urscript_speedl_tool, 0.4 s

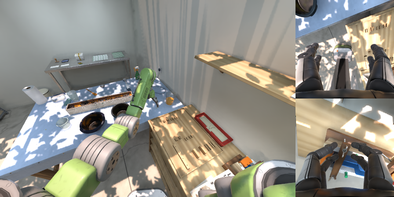R 664 699 -68, -1 100 0, -71 0 70, 33, tips 19 -25 147, 18 24 146, -18 24 146, -18 -25 146. L 0 552 520, 0 100 0, 100 0 6, 126, tips 18 74 147, 18 -74 147, -18 -74 147, -18 74 147. Base. Camera 850, 0 68 73, 100 0 0

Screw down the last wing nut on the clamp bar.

speedl(in_tool([0.001, 0.001, 0.000, 0.01, 0.01, -2.08]), a=5) # right
rq_move(188) # right
set_thumb([0.000, 0.000, 0.000]) # right
set_index([0.000, 0.000, 0.000]) # right
set_middle([0.000, 0.000, 0.000]) # right
set_ring([0.000, 0.000, 0.000]) # right
speedl(in_tool([0.000, 0.000, 0.000, 0.00, 0.00, 0.00]), a=5) # left
rq_move(0) # left
set_thumb([0.000, 0.000, 0.000]) # left
set_index([0.000, 0.000, 0.000]) # left
set_middle([0.000, 0.000, 0.000]) # left
set_ring([0.000, 0.000, 0.000]) # left
set_base([0.000, 0.000, 0.000])
